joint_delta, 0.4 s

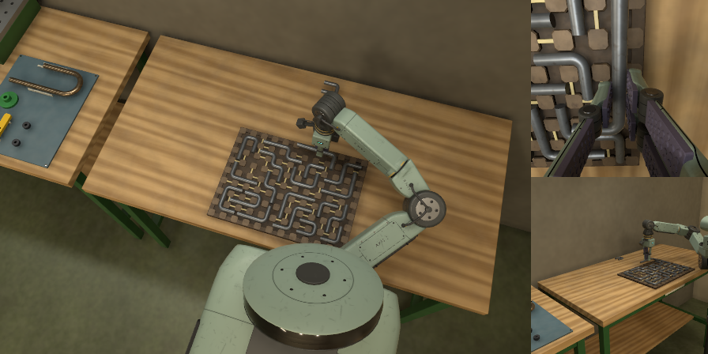R joints 47 105 -71 109 -70 102 -21, 655 79 61, 0 0 -100, 100 -3 0, 13. Torso joints 580. Base. Camera 8 12 1332, 36 15 -92, 31 -95 -3

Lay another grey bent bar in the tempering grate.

R503492496512494496489487 B500500500
